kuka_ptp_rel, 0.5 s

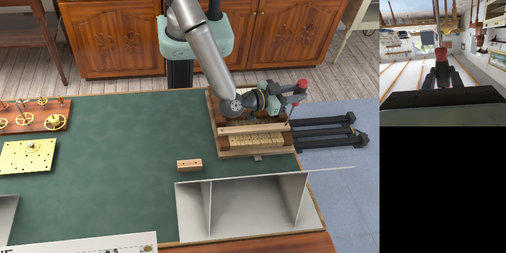R joints 13 56 31 90 72 73 41, 577 301 219, -15 99 1, -99 -15 -1, 32. Torso joints 495. Base. Camera 1243 -138 891, -64 10 -76, 12 99 2

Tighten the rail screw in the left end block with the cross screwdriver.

PTP_REL {A1 5.02, A2 -5.18, A3 5.05, A4 16.40, A5 22.58, A6 -13.31, A7 -18.39}
GRIP(0.0)
